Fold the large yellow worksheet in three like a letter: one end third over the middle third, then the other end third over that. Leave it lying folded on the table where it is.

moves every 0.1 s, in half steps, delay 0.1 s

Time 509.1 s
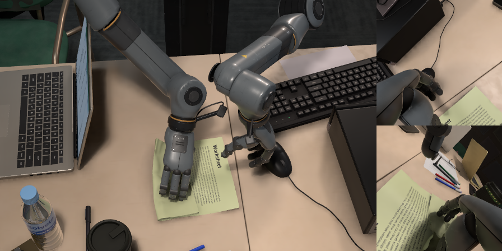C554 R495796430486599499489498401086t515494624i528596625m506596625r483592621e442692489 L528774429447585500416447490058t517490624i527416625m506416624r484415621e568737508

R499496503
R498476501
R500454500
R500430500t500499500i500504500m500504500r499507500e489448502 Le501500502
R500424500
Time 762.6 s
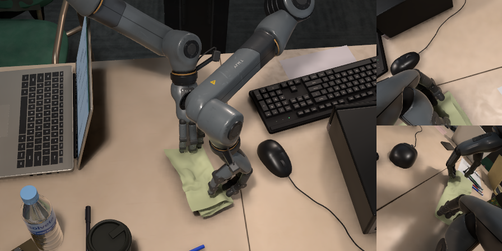C554 R502795466490599506521508403096t517487622i528599625m506607624r482607621e429689492 L516784416456586475420450467030t517476624i526429625m506429625r485430621e557723499

L478512552500508500500
Ri499492502 L491526530
L500536512503502501500
L505548504503502501500
L506544501
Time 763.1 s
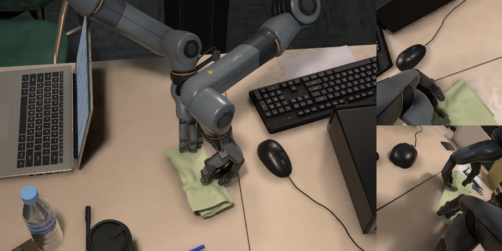C554 R502795466490599506521508403096t517487622i528599626m506607624r482607621e429689492 L513790424455586477419450470029t517476623i526430625m506430625r485430621e563730503

L503528501
Ri499493501 Lm500499500
Ri499493501 L498500501i500498500
Ri499494501 L495482503i500497500m500497501e511494495
L489460505500502500500
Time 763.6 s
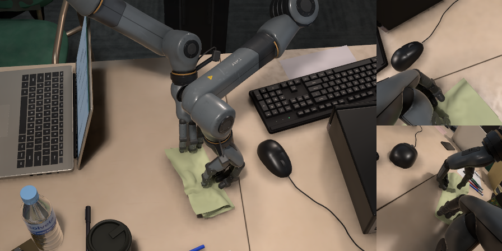C554 R502795466490599506521508403096t517487622i528598625m506607624r482607621e430689492 L513793425455586478419450471029t517476624i526431625m506431624r485430621e562732504

L485460521500506500500
L481482548500510500500
L485508550500510500500i500501500
Ri499493501 L492522531500508500500m500501500
L499532513502506499500
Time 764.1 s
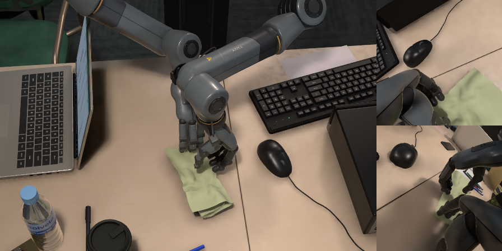C554 R502795466490599506521508403096t517487622i528599625m506607624r482607621e429689492 L509789434454586480417450477030t517476624i526430624m506430625r485430621e568735507

L502538503
L506532501
Ri499492502 L503518501m500499500
hold
L500512500i500497501m500496501
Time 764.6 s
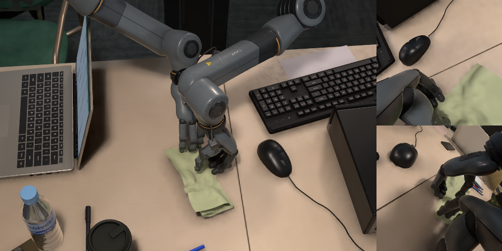C554 R502795466490599506521508403096t517487622i528599625m506607624r482607621e430689492 L510794435454587481416450478027t517476623i525433624m506433624r485431621e568736508

L500512500501500502500i500496501m500495501
Lm500494502r500498501
Li500495501
Lm500493502r500497501
Li500494501
R496508505i499493501 Lm500492502
R494496506
R490484506506502501500 L502512499i501494502m500492503
